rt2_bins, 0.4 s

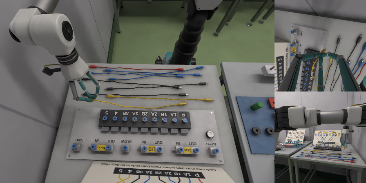R 522 -570 103, 23 5 -97, -91 38 -19, 0, tips 0 -5 200, 2 3 200, -5 5 200. Base. Camera 762 -381 654, -43 0 -90, 3 100 -1

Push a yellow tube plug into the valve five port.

0 137 138 133 157 103 112 254 128 128 128 128 128 128 128 128 128 128 128 128
